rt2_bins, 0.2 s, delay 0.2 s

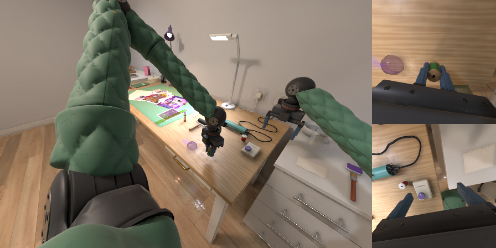R 771 134 156, 0 0 -100, 0 -100 0, 110. L 503 322 53, 0 0 -100, -26 -97 0, 26. Camera 119 70 523, 55 62 -56, 75 -66 0

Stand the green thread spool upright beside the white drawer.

0 128 128 128 128 128 128 0 127 128 121 128 128 128 255
